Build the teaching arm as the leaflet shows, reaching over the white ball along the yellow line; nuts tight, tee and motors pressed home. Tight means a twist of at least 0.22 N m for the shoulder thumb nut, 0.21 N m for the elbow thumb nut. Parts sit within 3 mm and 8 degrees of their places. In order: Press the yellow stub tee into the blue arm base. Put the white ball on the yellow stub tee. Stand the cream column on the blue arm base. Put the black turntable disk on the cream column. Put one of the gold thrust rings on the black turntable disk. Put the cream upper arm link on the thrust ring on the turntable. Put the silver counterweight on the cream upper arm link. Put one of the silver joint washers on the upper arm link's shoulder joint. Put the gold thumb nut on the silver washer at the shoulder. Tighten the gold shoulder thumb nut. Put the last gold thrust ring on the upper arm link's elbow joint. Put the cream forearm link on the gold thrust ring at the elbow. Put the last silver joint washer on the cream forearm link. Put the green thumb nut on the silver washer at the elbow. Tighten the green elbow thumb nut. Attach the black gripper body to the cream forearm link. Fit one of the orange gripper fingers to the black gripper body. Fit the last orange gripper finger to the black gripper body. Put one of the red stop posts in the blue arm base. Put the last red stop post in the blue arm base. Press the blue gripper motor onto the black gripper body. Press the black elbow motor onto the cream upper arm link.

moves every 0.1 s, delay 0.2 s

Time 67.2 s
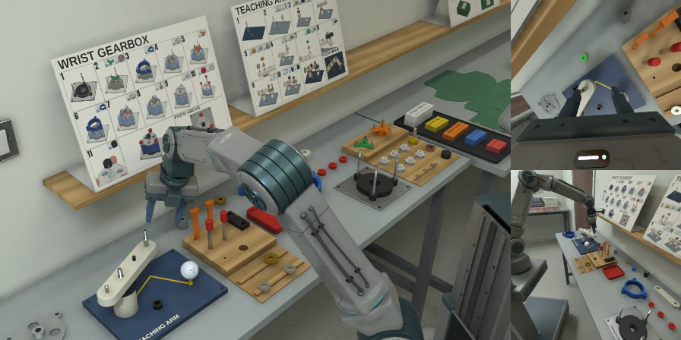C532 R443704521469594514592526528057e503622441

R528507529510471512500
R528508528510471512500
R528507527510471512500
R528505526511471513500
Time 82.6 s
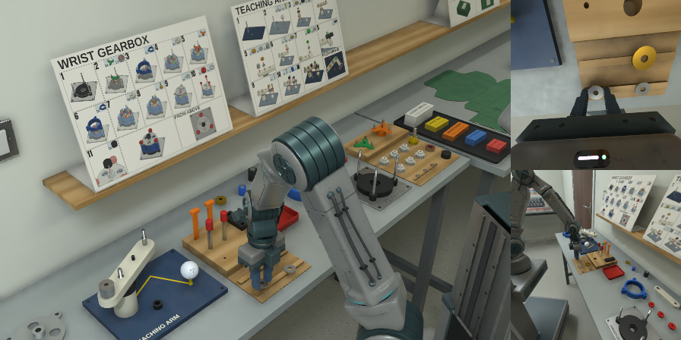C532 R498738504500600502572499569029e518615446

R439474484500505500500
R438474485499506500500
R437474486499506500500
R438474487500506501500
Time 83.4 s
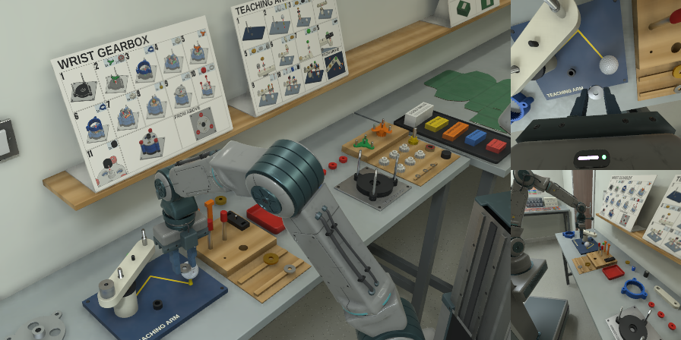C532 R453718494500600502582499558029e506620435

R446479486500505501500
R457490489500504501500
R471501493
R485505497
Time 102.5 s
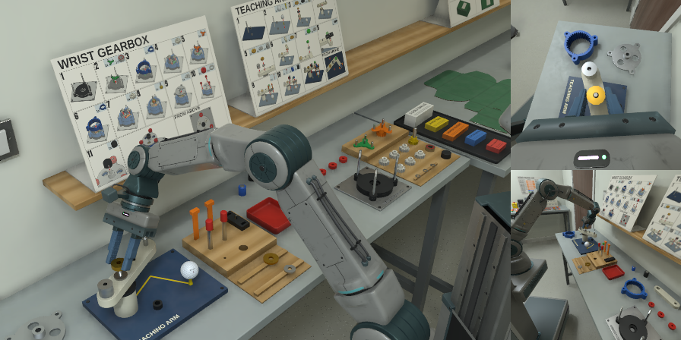C532 R421711487470581450414500552033e506630470

hold
R499503498
hold
hold
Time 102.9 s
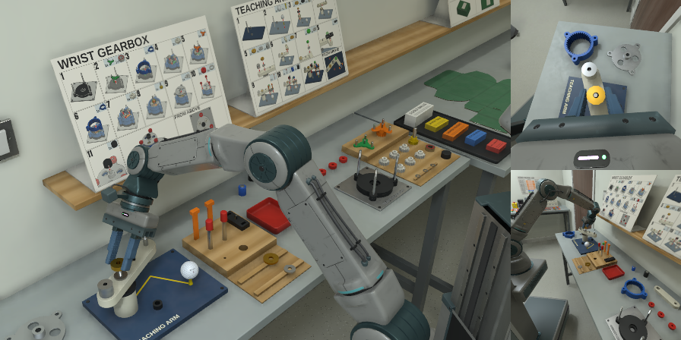C532 R421711487470581450414500551033e506630470

R499504499
R500504500
R500505501
R501505501
R501506501
R500502500501500500500
R500500499
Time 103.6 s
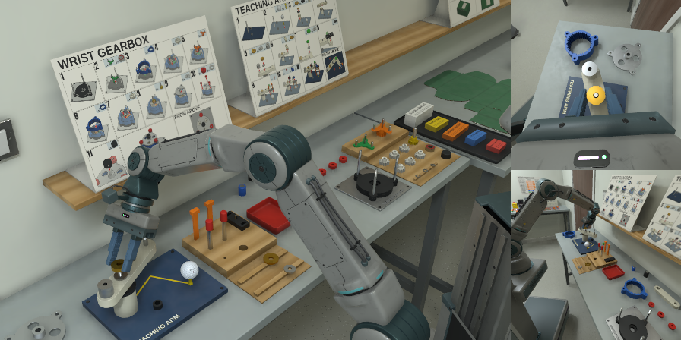C532 R421712487470581450414500551033e506631470

R499501498
R498504498
R498505497
R498505496501499500500
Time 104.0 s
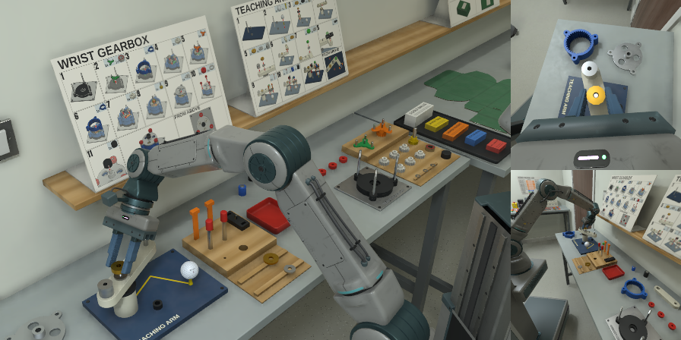C532 R421713487470581450414500551033e506630470

R498504496
R498503496501500500500
R498504496501500499500
R498504496501499499500
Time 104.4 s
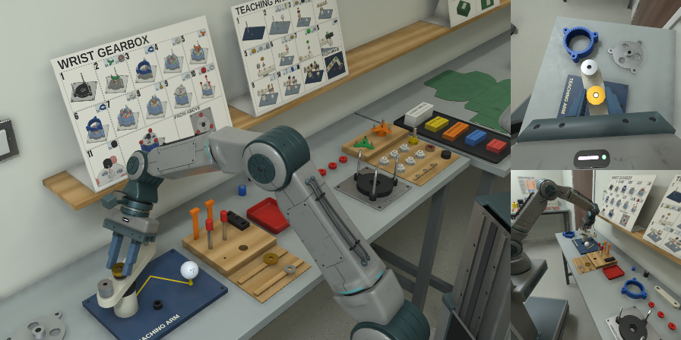C532 R421714487470582451414499551033e505631470

R498505495
hold
hold
hold
R499500500500500500500 B500500500
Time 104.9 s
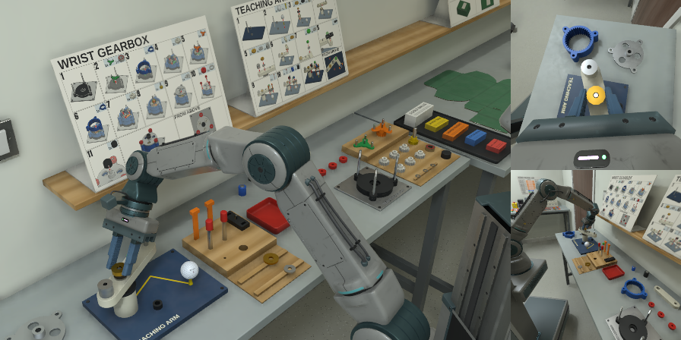C532 R421714487471583452414499551033e505630469

hold
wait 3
R500500500 B500500500
hold
hold
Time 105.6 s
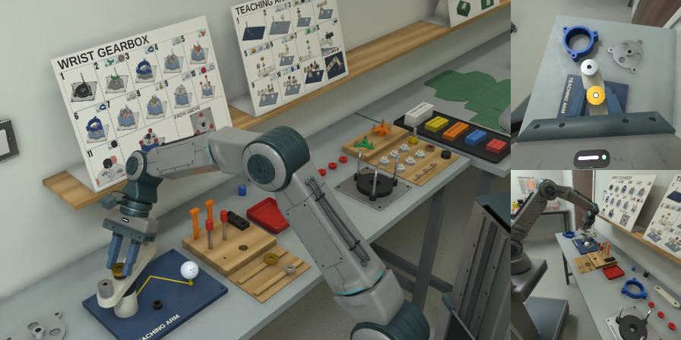C532 R421714487471583452414499551033e505630469

hold
hold
R500500500500500500514
R500500500500500500511
hold
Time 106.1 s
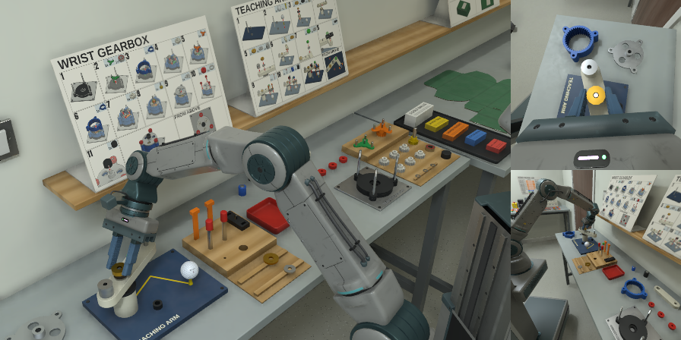C532 R421714487471583452414499551034e505630469

hold
R500500500502500499500
R499500500507500496500
R499500500513500493500
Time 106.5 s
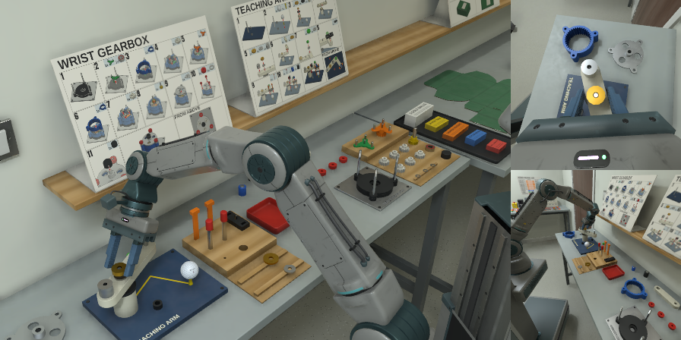C532 R421714487471583452414499551044e505630469

R500501500518500490500
R501501501520500488500
R501501502521500488500
R501501502521500488500
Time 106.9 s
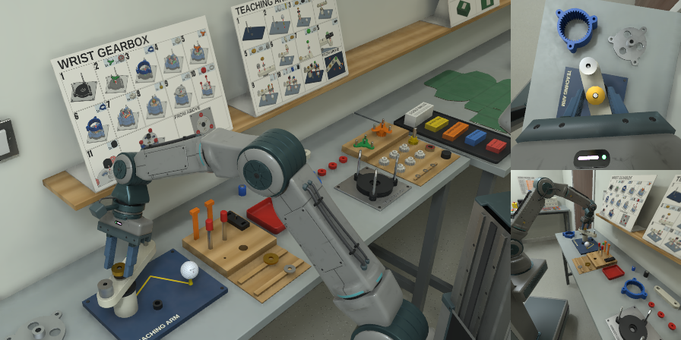C532 R422714487481593469414499551044e503629463

R501501501519500489500
R501501501515490492500
R501501501509469497500
R501500501503461499500
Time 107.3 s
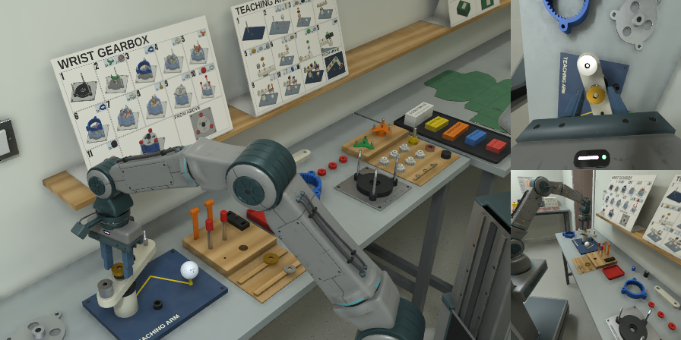C532 R422714488496600495413499550044e498629453

R501499500500475500500
R500500500
R500500500500499500500
R500500500
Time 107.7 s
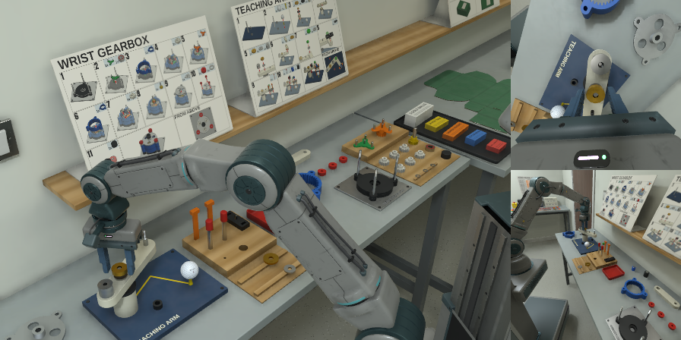C532 R422714489499600499401499513044e498629453

R500500500500503500485
R499500500500521500500
R499500500500542500500
R499500500500556500500
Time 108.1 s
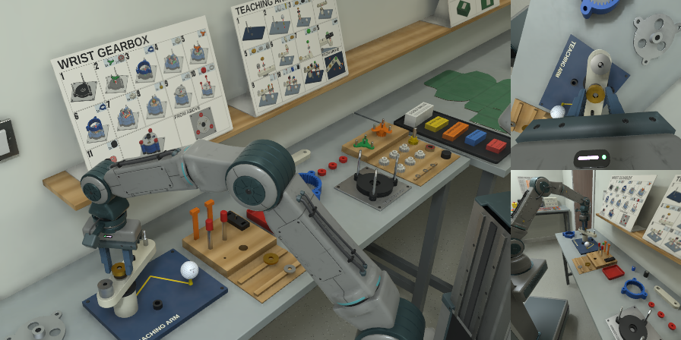C532 R422715488499600499401499516034e498629453

R499500500500559500500
R499500500500559500494
R499500500501559500500
R499500500501559500500
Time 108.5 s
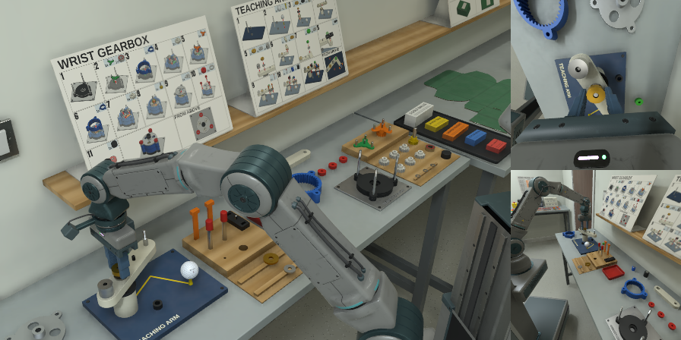C532 R422715488499600500439500579034e496629449

R499500500500559500500
R499500499500559501500e493504484
R499500499501559501500
R499500499501559500500
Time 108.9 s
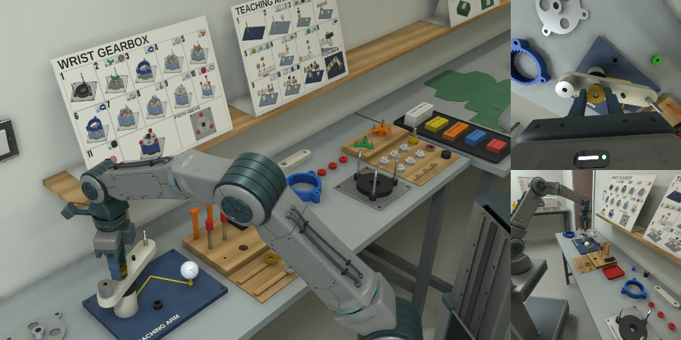C532 R422715488499600501527499596034e493631443

R499500499500559500500
R499500499500559500500
R499501499500559500500
R499501499500559500500
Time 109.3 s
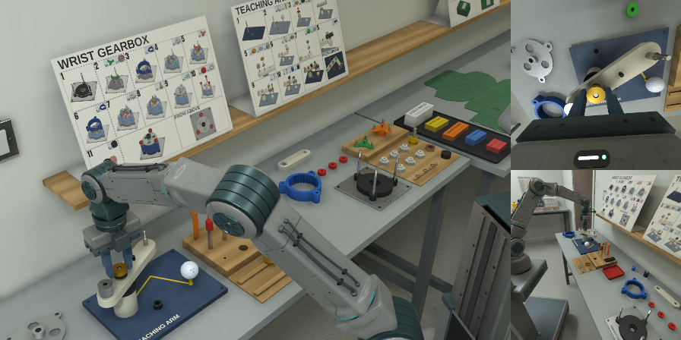C532 R422715488500600502584499555034e491632439

R499501499500559500500
R498501499500559501500
R498501499500559501500
R498501499500559500500e490511484
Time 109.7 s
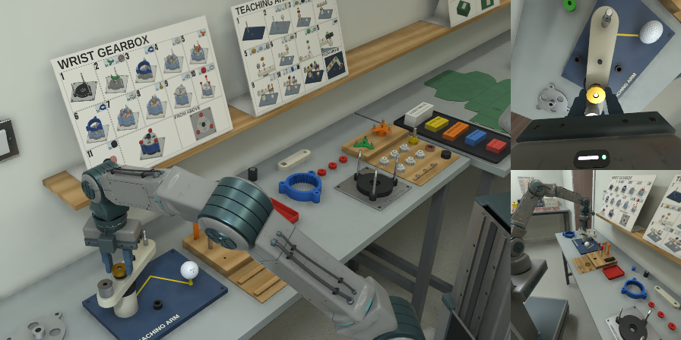C532 R421715488502600501594499466034e487635433

R498501499500559500500
R498501499501558500500
R498501499501558501500
R498501499501559501500
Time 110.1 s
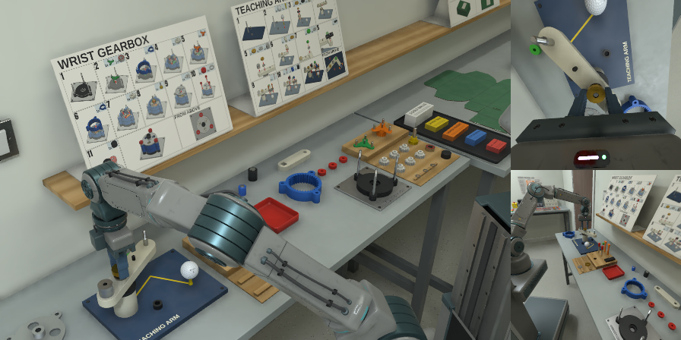C532 R421715488502600500548499412033e484638429

R498501499501557501500
R498501499500538500500
R498501499500517500500
hold
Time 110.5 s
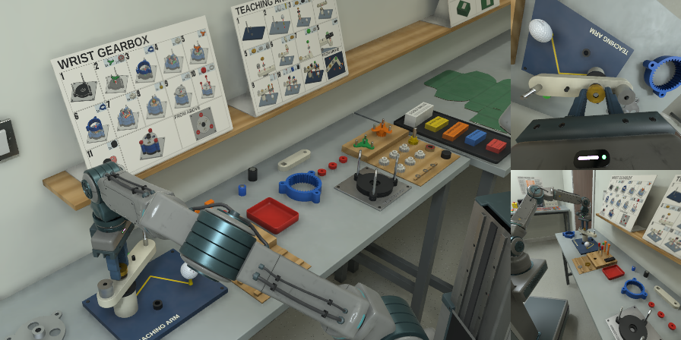C532 R422715489501600499468499405033e480643424

hold
R500500500500500500500
hold
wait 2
R499500500500476500514
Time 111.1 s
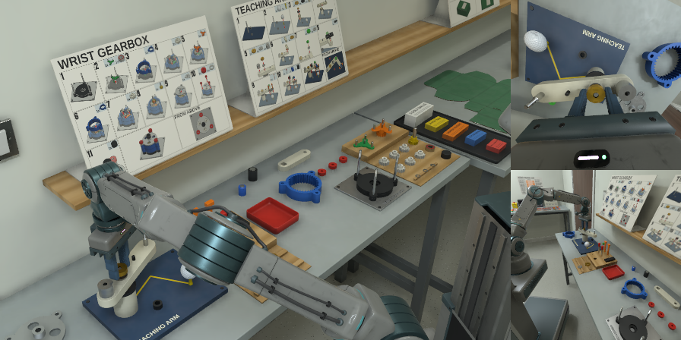C532 R422715489501600499464499407033e480643424

R498501500500453500511
R499501500500441500500
R500500500500442500500
R500499500500442500500
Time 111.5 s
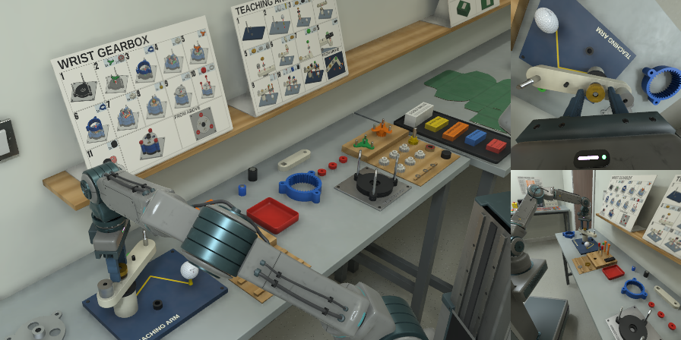C532 R421715488502600499504499400044e481642425

R499500500500442500500
R500500500500441500500e507492511
R501499500500442500500
R501499500500442500500
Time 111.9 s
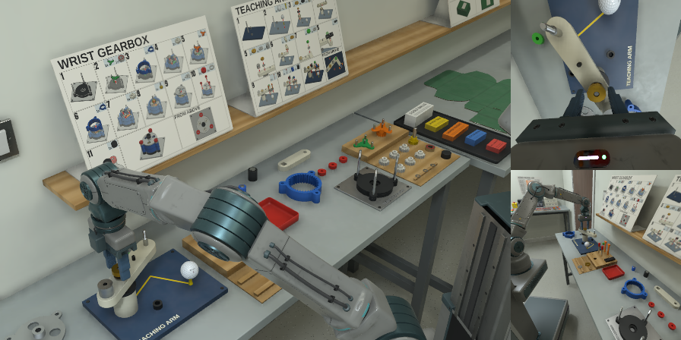C532 R421715488502600501575499434044e485637430

R501500501499442500500
R500500501499441500500
R500499500500442500500
R500499499500442500500
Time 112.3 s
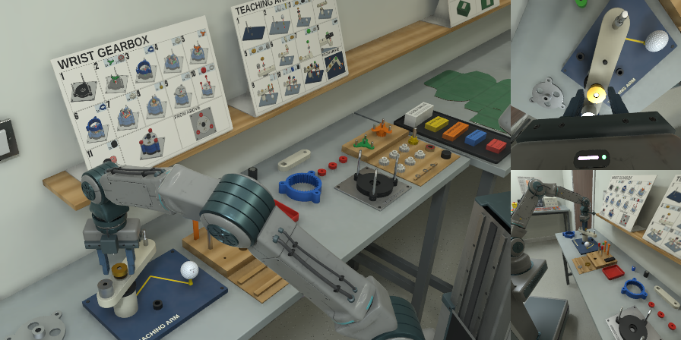C532 R421715488501600502600499510044e489634435

R500500500500442500500
R500501501500442500500
R500500500500442500500
R500500500500442500500
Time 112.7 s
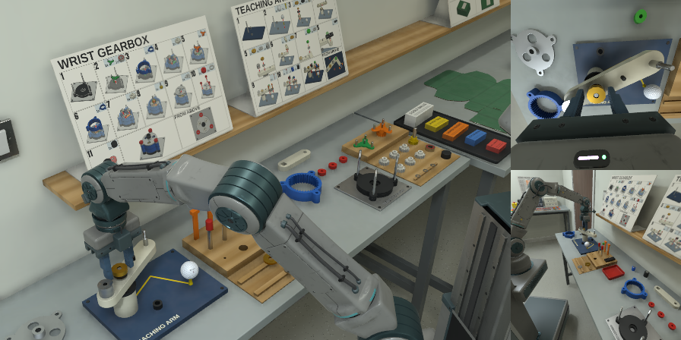C532 R422715488499600501553499585044e492631442

R500500500500441500500e504498509
R500500500500441500500
R500500499500442500500
R500500501500442500500
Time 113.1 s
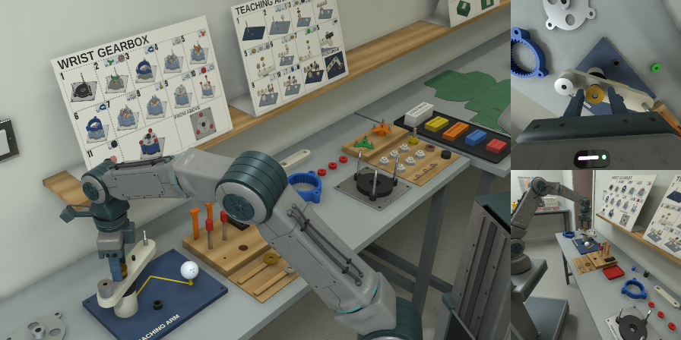C532 R422715488498600500484499599044e494630446

R500500501500442500500
R499499500500442500500
R500499500500446500500
R500500500500464500500
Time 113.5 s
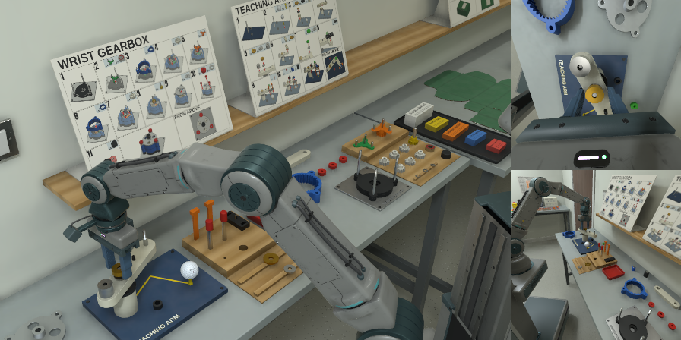C532 R422715489499600499417499556044e496629450

hold
hold
R500500500500500500500
hold
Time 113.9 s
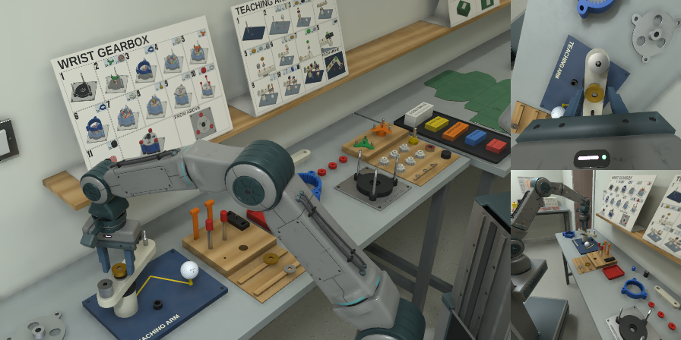C532 R422715489499600499402499517044e498629454

hold
R500500500500523500485
R501500500500546500500
R501500499500558500500
R499501500501559500500
R498501500501559501500
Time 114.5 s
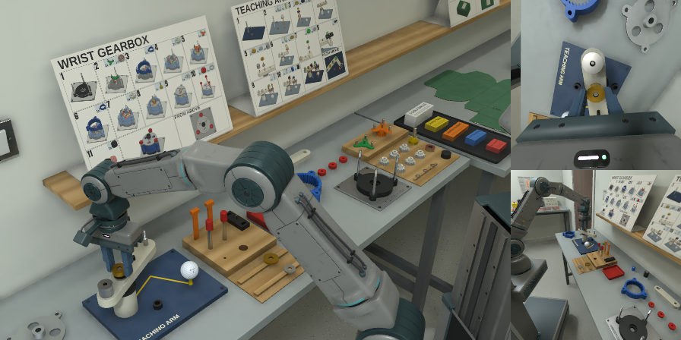C532 R423715489499600499416500554033e497629451

R498501500501558501494
R498501501500558501500
R498501501500559500500
R498501501501559500500
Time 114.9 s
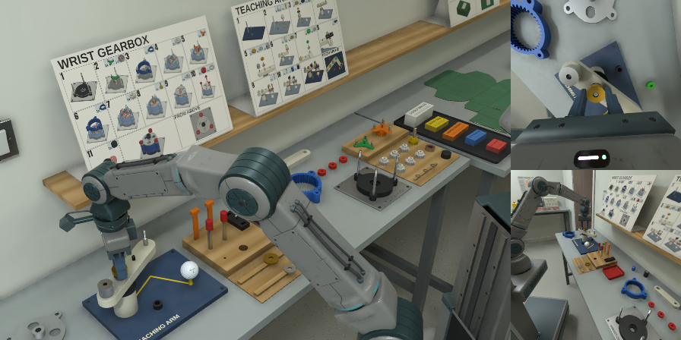C532 R423715488499600500481499598033e495630446

R498501501501559500500e492505484
R498501501501558500500
R498501501501558500500
R498501501501558500500
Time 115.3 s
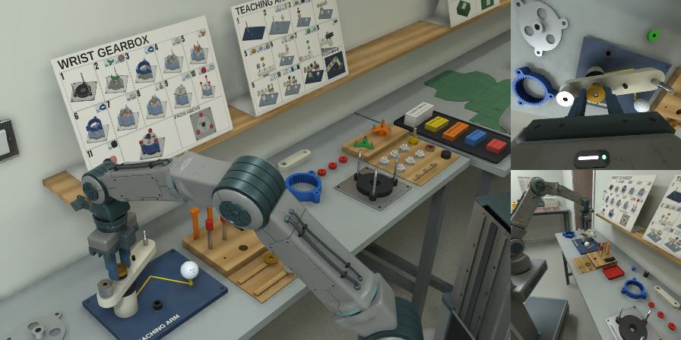C532 R422715487500600501551499586033e492631442

R499501501501559500500
R499501501501559500500
R499500501501559500500
R499500501501559500500e490509484
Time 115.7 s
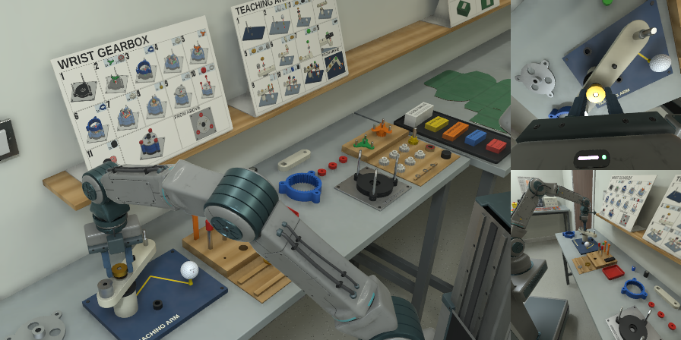C532 R422715487501600501599499513033e489633436

R499500501501558500500
R499500501501558500500
R499500501500558500500
R500500501500559500500
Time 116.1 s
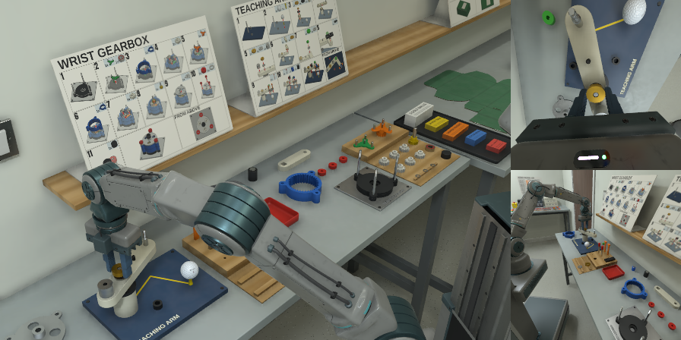C532 R421715488501600501577499436033e485637430

R500501501500559500500
R500501500500558500500
R500501500500554500500e490514487
R500501500500536500500
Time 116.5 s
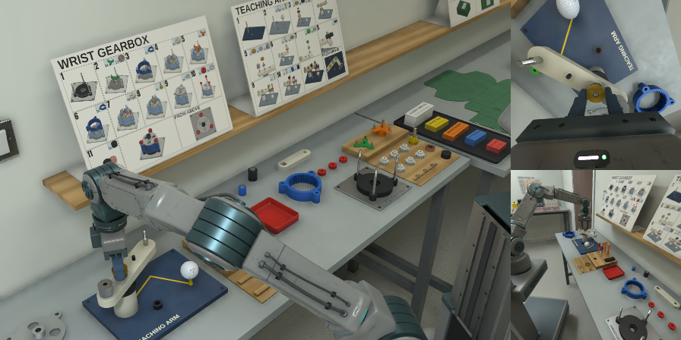C532 R421715488501600499516499401033e483640427

hold
hold
hold
R500500500500476500514
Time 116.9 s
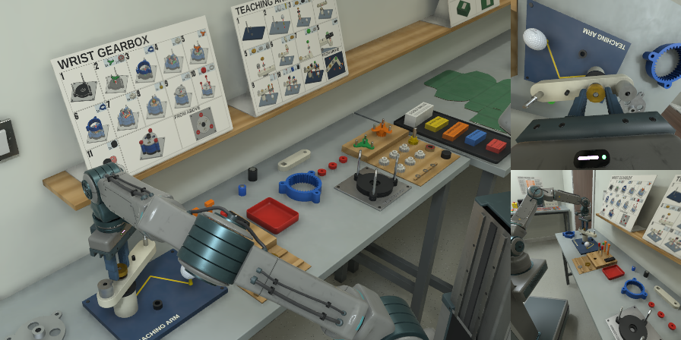C532 R421715489501600499465499406033e480643423

R500500500500451499511
R500500500500438500500
R500500500500437500500
R500500500500437500500
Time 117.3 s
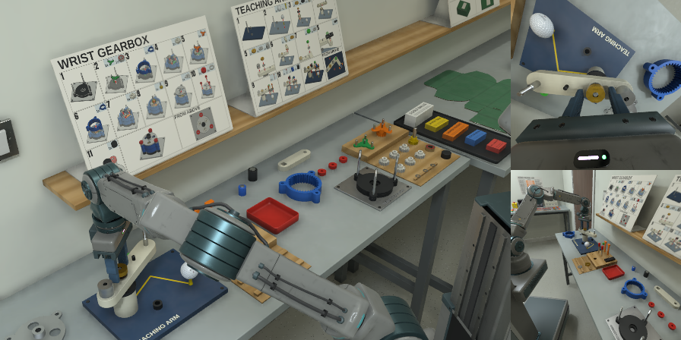C532 R421715489502600499496499400044e481642425

R500499500500437500500
R500500500500437500500
R500500500500437500500
R500500500500438500500e507493512
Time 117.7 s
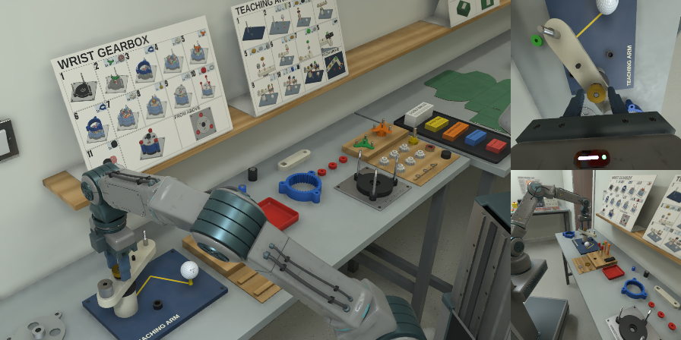C532 R421715488502600501574499433044e486637431

R500500500500438500500
R501500500500437500500
R501499500500437500500
R500499500500437499500
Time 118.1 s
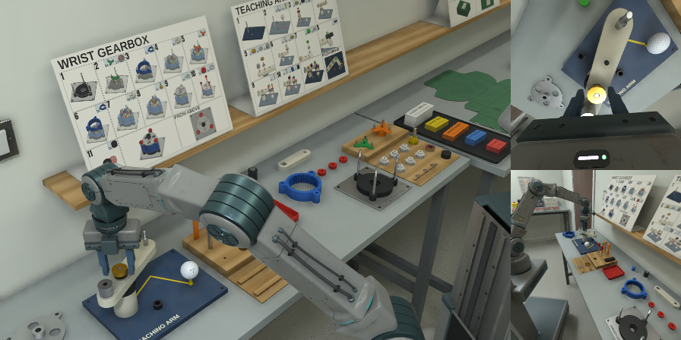C532 R421716487500600502599499514044e489633436

R500500500500437499500
R500501500500437500500
R500500500500438500500
R500499500500438500500
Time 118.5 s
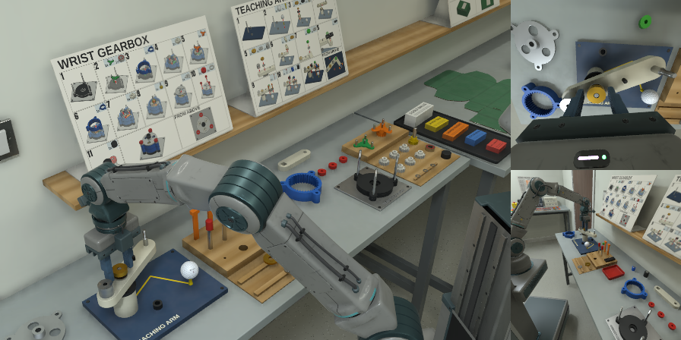C532 R422716488499600502542499591044e493630443

R500500500500437499500
R500500501500437500500e505499511
R500500500500437500500
R500500500500437500500
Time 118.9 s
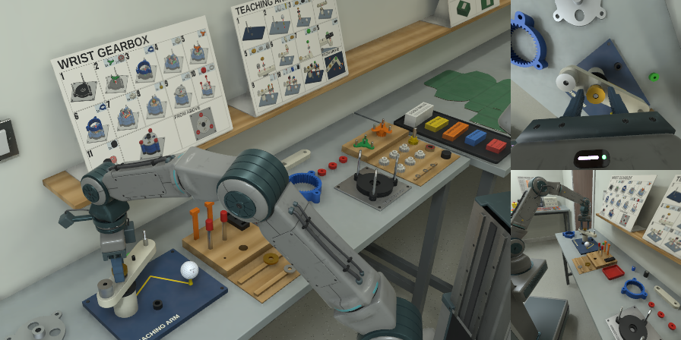C532 R422715488499600500457499590044e496629448

R500500500500441500500
R500500500500462500500
R500500500500485500500
hold
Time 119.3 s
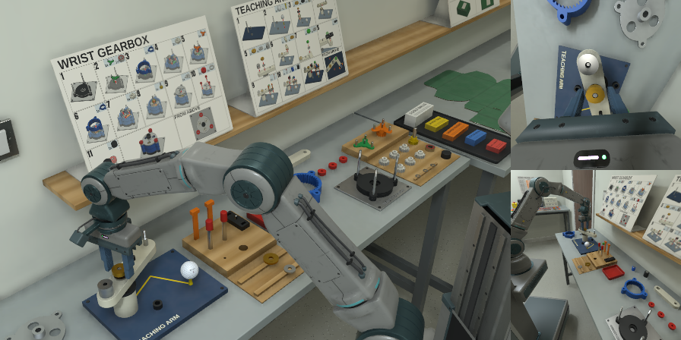C532 R422715489499600499407499537044e497629452

R500500500500500500500
hold
hold
R500500500500525500485
R501499500500549500500
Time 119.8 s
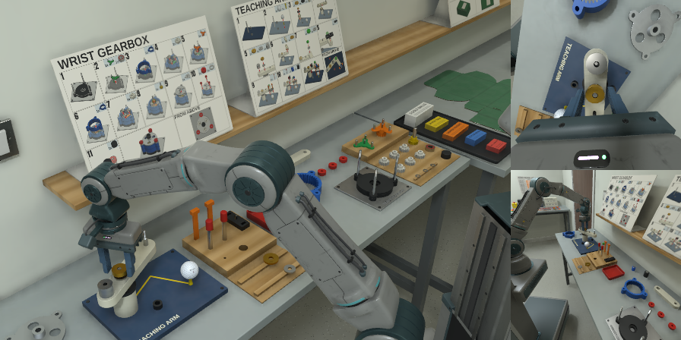C532 R422716489499600499403499524044e498629453

R499499500500562500500
R499499500500563500500
R499499500500563501494
R499499500500563501500
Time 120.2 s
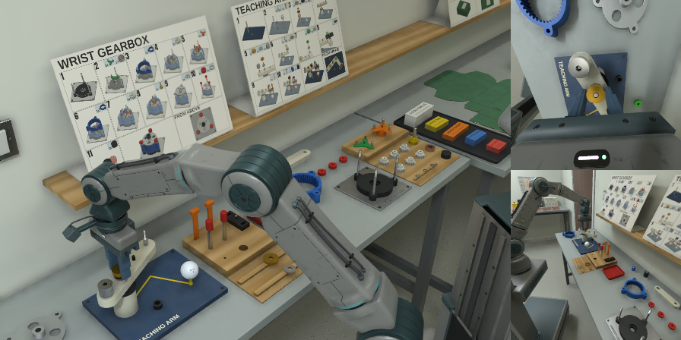C532 R423716488499600500445500584033e496630449

R499499500500563500500
R498499500501563500500
R498499500501563500500e491504483
R498499500501563500500
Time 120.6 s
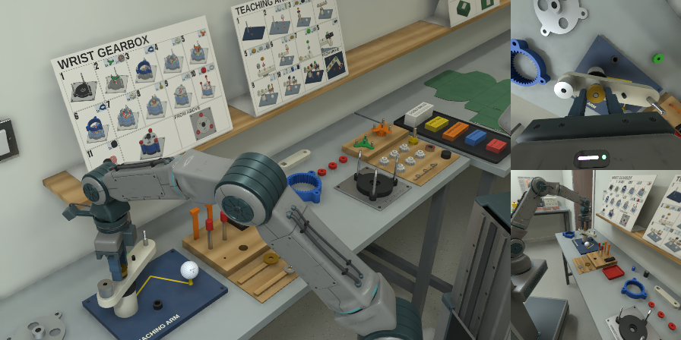C532 R423716488499600501530499596033e493631444

R498499501501563500500
R498499501501563500500
R499499501501563500500
R499499501501563500500
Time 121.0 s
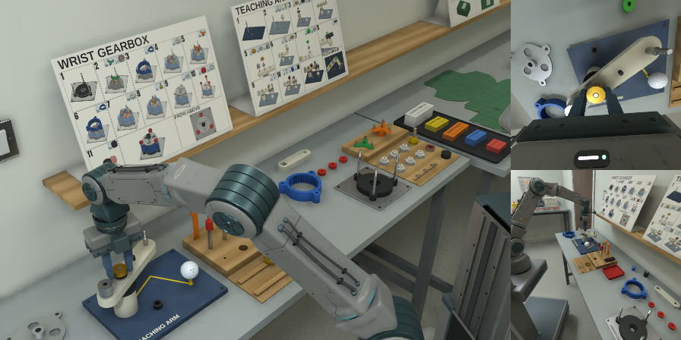C532 R422716487501600501592499538033e490633438

R499499501501563500500
R499499501501563500500e490511484
R499499501501563500500
R499499501501563500500
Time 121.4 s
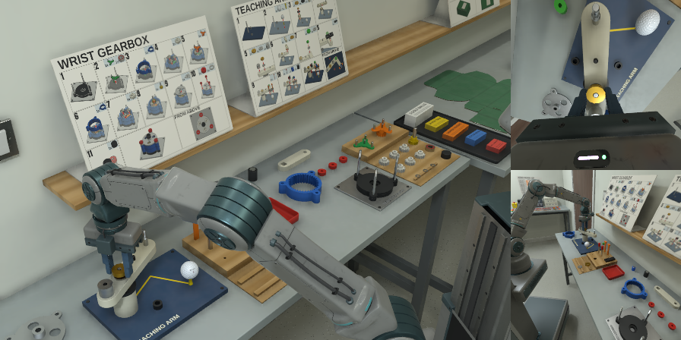C532 R421716488501600500593499463033e488635434

R499499501501563500500
R499499501501563500500
R500499501501563500500
R500499501500559500500
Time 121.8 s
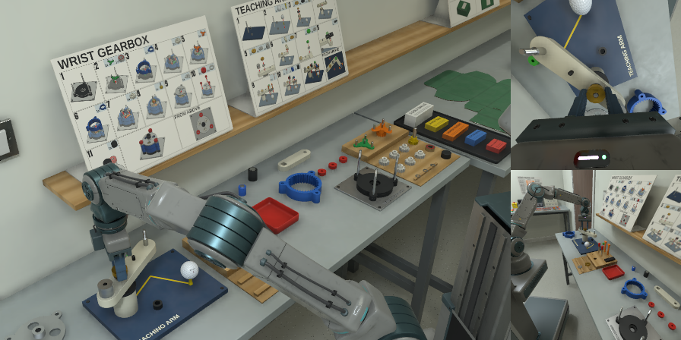C532 R421716488502600500531499405033e484639428

R500499501500538500500
R500499500500516500500
Re497503497
hold
